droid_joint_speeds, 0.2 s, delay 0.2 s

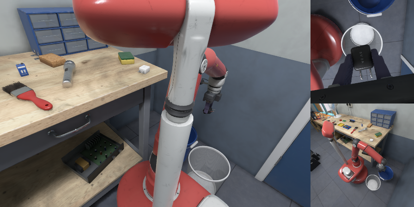R joints 67 11 -17 108 4 62 -91, 121 -423 633, 0 0 -100, 10 -99 0, 35. Torso joints 185. Camera -176 332 1168, 56 -60 -57, -71 -71 6

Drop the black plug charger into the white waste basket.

[0.20, 0.31, -0.05, 0.33, 0.14, -0.59, -0.28, 0.80, 0.000]
